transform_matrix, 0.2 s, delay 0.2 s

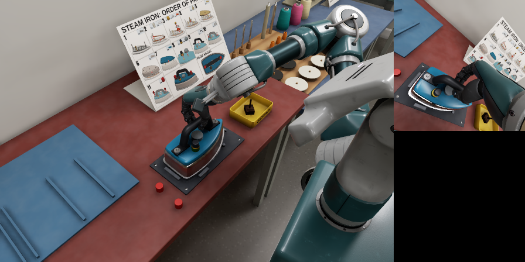R 432 -169 135, 0 0 -100, 99 -16 0, 17, tips 15 30 125, 24 62 125, 6 62 126, -10 43 55, -22 42 51. Base. Camera 113 308 707, 38 -57 -72, -83 -56 0
matrix: 0.161 0.987 -0.004 0.432 0.987 -0.161 0.000 -0.169 -0.001 -0.004 -1.000 0.135; gripper: 0.017; thumb: 0.015 0.030 0.125; index: 0.024 0.062 0.125; middle: 0.006 0.062 0.126; ring: -0.010 0.043 0.055; little: -0.022 0.042 0.051
base: 0.000 0.000 0.000

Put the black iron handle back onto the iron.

matrix: 0.161 0.987 -0.004 0.432 0.987 -0.161 0.000 -0.168 -0.001 -0.004 -1.000 0.132; gripper: 0.002; thumb: 0.017 0.049 0.119; index: 0.022 0.053 0.123; middle: 0.006 0.053 0.121; ring: -0.010 0.044 0.055; little: -0.021 0.042 0.051
